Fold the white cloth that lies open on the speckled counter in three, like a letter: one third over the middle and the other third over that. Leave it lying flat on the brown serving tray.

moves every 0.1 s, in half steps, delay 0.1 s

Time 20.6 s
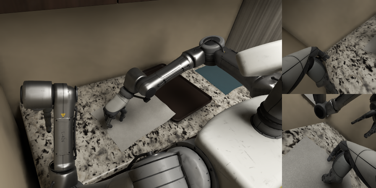C540 R494687412497600504422501437032t512511634i517571634m507547574r489544566e591607454 L433655386500600500552500415104t509510633i525388635m507387635r489387631e467675320

Rt501507500m500500502r500500502
Rt501506500i500505501m500500503
Rr500500502
R502516496t501506500i499506502m500500502r500500502
R498516492
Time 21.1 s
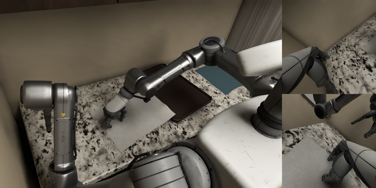C540 R494687412497600504422501437034t512510634i517573634m507547576r489544568e591607454 L433655386500600500552500415104t509510633i525388635m506387635r489387631e467675320

R495508490m500500502r500500502
R498484492
R504458502498500502500
R521442515496500506500i500504500
R537442524494500508500t500502500i500504500m499500501r500499501
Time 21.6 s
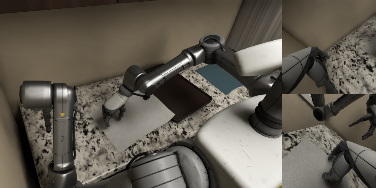C540 R494680412495600503422498437031t513516634i516579636m507547578r489544570e594604455 L432655387500600500552500415104t509510633i525388635m506387635r489387631e467675320

R544446529495500510500i500505500m499500502
R550452537495500510500t500503500i500501500r500500501e571476518
R567470554491500515500i500497500e599490518
R584484569489502521500t500507500i500491499m500500499r500500499e627508514
R595492577487502523500t500502500i500498500m501500500r500500501
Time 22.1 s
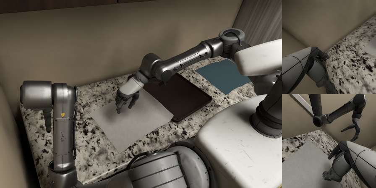C540 R509670424482598496423484438027t514520634i516579635m506547580r489544571e618600460 L433655386500600500552500415104t509510633i525388635m506387635r489387631e467675320

R595492577487502523500t501503500i500497500
R595492575487500523500t501503500m500500501r500500501
R594492573487500523500i500495500
R592492573485500525500t501504500e606558468
R589498575485502525500t501504500e586560465
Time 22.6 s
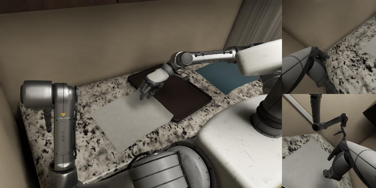C540 R532668444461591486429461442019t514525634i517574636m507547580r489543572e652612455 L433655387500600500552500415104t509510633i525388635m507387635r489387631e467675320

R584514573481500523500t500501500i500498500e568572462
R576534564479500521500t500506499i500492498m500500498r500500498e542578465
R555552543483498519500t500501500i500499500m500501500r500500499e516572473
R529552522489498513500t500503500i500497500m500501500
R510534507t500499501i500504501m500500501r500500501
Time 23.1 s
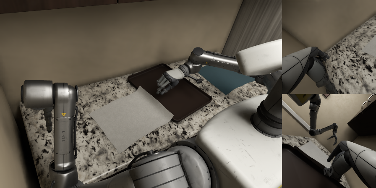C540 R548676457445580475438441449013t515529634i517570635m507547580r489543571e663628447 L433655387500600500552500415104t509510633i525388635m507387635r489387631e467675320

hold
hold
R502498496
R500502496t500498500i500502500
R491516486
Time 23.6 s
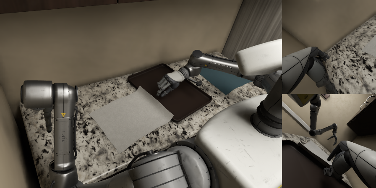C540 R548678458445580474438441449015t515529634i517573636m507547580r489543571e663630446 L433655387500600500552500415104t509510633i525388635m507387635r489387631e467675320

R481524477i499501500
R470520470
R466510468
R474500473504502498500
R485492483508502494500e489474515
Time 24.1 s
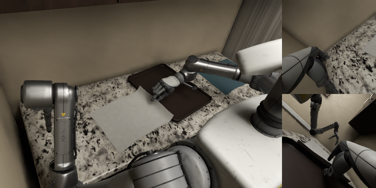C540 R541682451446580475437441449017t515527634i516574636m507547580r489543571e659633447 L433655387500600500552500415104t509510633i525388635m506387635r489387631e467675320

R487480487511500485500e487452523
R483478485517500479500t501504500i500497500e482438527
R477486479523500475500t500504499i500497499e470432530
R475496477523500475500t500501500i500499500e460430530
R481502481519500477500t500501500i500497500e459444524
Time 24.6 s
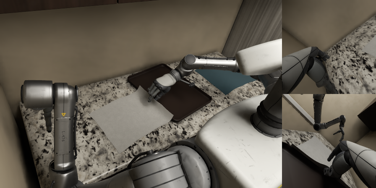C540 R537680448462592488428462441015t515528634i516572635m507547580r489543571e653617454 L433655387500600500552500415104t509510633i525388635m506387635r489387631e467675320

R489504489515500483500t500501500i500494500e469462516
R494506492513500485500t500501500i500495500e473470512
R496508494511500487500i500495500e471472512
Rt500502500i500499500e480486507
R498506496502500498500t501507499i501495499m500500499r500500499
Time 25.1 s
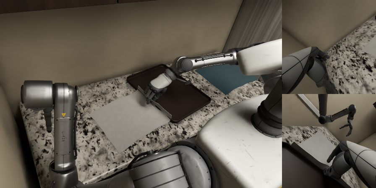C540 R535680447474596498424478438012t515528634i517566636m507547580r489543571e648608456 L433655387500600500552500415104t509510633i525388635m507387635r489387631e467675320

R500506496t501510498i501493498m500500497r500500497
Rt501509498m500500496r500500497
Rt500507499r500500497
Rt500503500m500500498r500501498
Rt500504500i500499500m500500498r500501498
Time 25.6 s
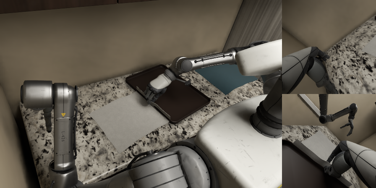C540 R535681447474597498424478438001t516536633i518559634m507547576r489544567e647607457 L433655387500600500552500415104t509510633i525388635m506387635r489387631e467675320

Rt500504499i500498500
Rt500505499
Rt500505499i500498500
Rt500504499
R502500498t500504499i500498499
R510490503t500504499
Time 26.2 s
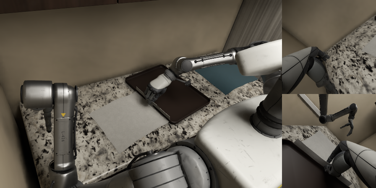C540 R535681447474597498424478438000t517538633i518556634m507547574r489544566e647608457 L433655387500600500552500415104t509510633i525388635m506387635r489387631e467675320

R521478513t500504499
R519476513t500504499i500497500
R510488505t500505499i501496499m500500499r500500499
Rt500507498i501495498m500500498r500500498
Rt500509497i501493497
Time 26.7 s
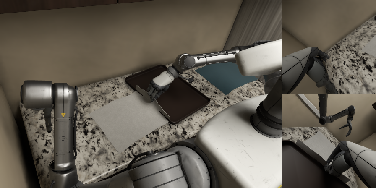C540 R538678449474596498424478438000t517539633i518557634m507547574r489545566e650606456 L433655387500600500552500415104t509510633i525388635m507387635r489387631e467675320

Rt500509498m500501497r500501498
R504490504t500505499i501496499r500501498
R511480509498500498500t500505499m500501497r500501498
R524480525t500505499r500501498
R536490540t500505498
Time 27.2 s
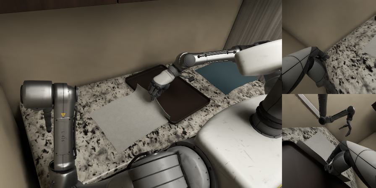C540 R540675451474597497424478439000t517540634i518557634m507548570r489546562e652605456 L433655387500600500552500415104t509510633i525388635m507387635r489387631e467675320

R549500555t500505498i500495498
R560508569t500505498e523512491
R566512570t500506499i500495499e523508491
R566512568t500507498i501494498m500500499r500500499e521510491
R568508564t500507498e516510493
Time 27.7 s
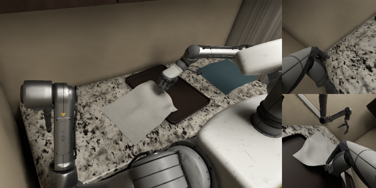C540 R552677465474597497424478439000t517539634i518557634m507549569r489546561e659607453 L433655387500600500552500415104t509510633i525388635m507387635r489387631e467675320

R570506558t501510497i502492497e516506493
R572504558t501511497i502490497e516502493
R572504560500500498500t501509497i501492497m500500499
R567504556t501511496i501490496
R563504548t501514495i502488495
